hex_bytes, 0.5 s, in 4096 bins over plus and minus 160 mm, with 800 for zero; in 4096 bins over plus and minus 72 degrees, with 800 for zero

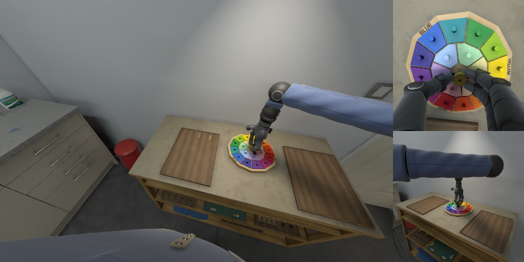R 354 639 516, 0 100 0, 19 0 98, 22, tips 0 -23 176, 15 21 178, -15 22 178. Base. Camera 714, 0 70 71, 100 0 0

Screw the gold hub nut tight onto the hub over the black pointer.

800800800800800800CE18007E080280082A802800817801800800800
